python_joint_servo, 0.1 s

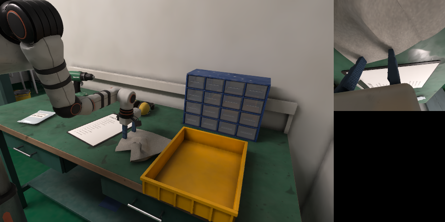R joints 9 -7 80 -1 -89 -90, 398 -163 835, 0 10 -100, -100 -2 0, 67. Torso joints 914. Camera -260 -701 1329, 83 40 -39, 45 -89 4
arm.servo_j([0.152, -0.124, 1.403, -0.024, -1.557, -1.571])
arm.gripper.move(0.067)
torso.move(0.914)

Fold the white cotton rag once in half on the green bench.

arm.servo_j([0.135, -0.126, 1.486, -0.034, -1.631, -1.496])
